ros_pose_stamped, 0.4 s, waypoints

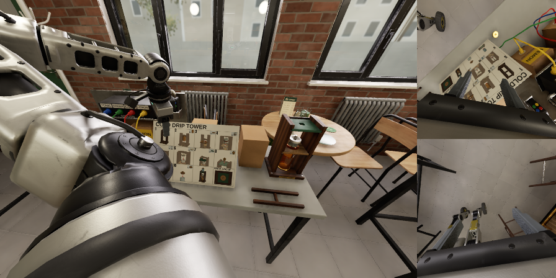R 325 -302 326, 0 0 -100, 0 -100 0, 110. L 161 551 326, -2 25 -97, 0 97 25, 65. Base. Head 60 35. Camera 84 76 589, 41 71 -58, 87 -50 0
right_pose: {position: {x: 0.3248, y: -0.3017, z: 0.3261}, orientation: {x: -1.000, y: 0.000, z: 0.000, w: 0.000}}
right_gripper: {position: 0.1100}
left_pose: {position: {x: 0.1608, y: 0.5513, z: 0.3258}, orientation: {x: 0.002, y: -0.992, z: -0.128, w: 0.011}}
left_gripper: {position: 0.0652}
base: {forward: 0.0000, left: 0.0000, turn_left: 0.000}
head: {pan: 1.050, tilt: 0.618}

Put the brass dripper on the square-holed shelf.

right_pose: {position: {x: 0.3247, y: -0.3016, z: 0.3256}, orientation: {x: -1.000, y: 0.000, z: 0.000, w: 0.000}}
left_pose: {position: {x: 0.0959, y: 0.5502, z: 0.2599}, orientation: {x: -0.049, y: -0.995, z: -0.083, w: 0.011}}
head: {pan: 1.049, tilt: 0.618}
